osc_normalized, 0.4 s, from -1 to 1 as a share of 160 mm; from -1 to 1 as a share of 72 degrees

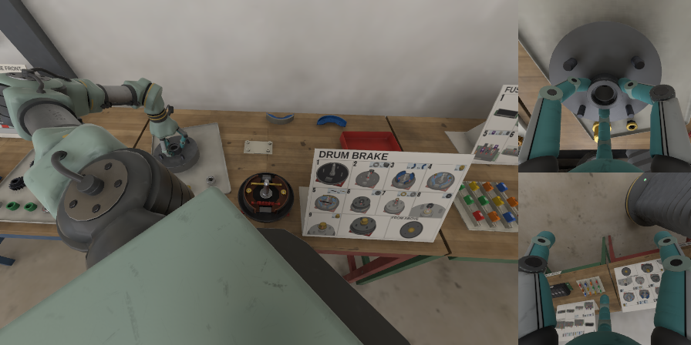R 363 -402 459, 0 0 -100, 0 100 0, 142, tips 0 -82 147, 71 41 147, -71 41 147. L 199 702 72, 0 0 -100, 96 -27 0, 42, tips 0 29 146, 25 -16 147, -24 -14 146. Base. Head 48 54. Camera 74 60 681, 39 43 -81, 74 -67 0

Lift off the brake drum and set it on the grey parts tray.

[0.000, 0.000, 0.000, 0.000, 0.000, 0.000, -1.00, 0.000, 0.000, 0.000, 0.000, 0.000, 0.000, 0.000, 0.000, 0.000, 0.003, 0.008, -0.025, 0.000, 0.000, 0.000, 0.62, 0.000, 0.000, 0.000, 0.000, 0.000, 0.000, 0.000, 0.000, 0.000, 0.000, 0.000, 0.000, 0.000, 0.000]
